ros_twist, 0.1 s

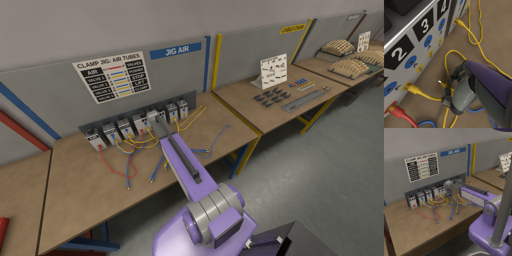R 713 -123 34, 29 47 -83, -15 -84 -53, 0, tips 17 36 105, 20 57 104, 7 33 70, -8 29 64, -17 31 57. Base. Camera 17 118 838, 51 -45 -73, -66 -75 0

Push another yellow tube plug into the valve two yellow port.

twist: {linear: {x: 0.000, y: 0.000, z: 0.000}, angular: {x: 0.00, y: 0.00, z: 0.00}}
gripper: {position: 0.000}
thumb: {thumb_x: 0.000, thumb_y: 0.000, thumb_z: 0.000}
index: {index_x: 0.000, index_y: 0.000, index_z: 0.000}
middle: {middle_x: 0.000, middle_y: 0.000, middle_z: 0.000}
ring: {ring_x: 0.000, ring_y: 0.000, ring_z: 0.000}
little: {little_x: 0.000, little_y: 0.000, little_z: 0.000}
cmd_vel: {linear: {x: 0.000, y: 0.000}, angular: {z: 0.00}}
